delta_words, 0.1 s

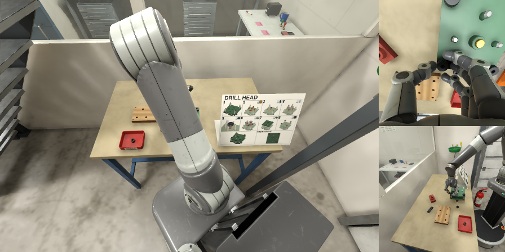R -81 670 597, 0 100 0, 10 0 -99, 31, tips 0 -24 175, 30 10 174, 0 31 179, -30 10 174. Base. Head -36 55. Camera 794, 0 82 57, 100 0 0

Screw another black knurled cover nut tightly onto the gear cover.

R down 1 near 1 open 10t500493501i500514504m500504500r500515504 B500500500
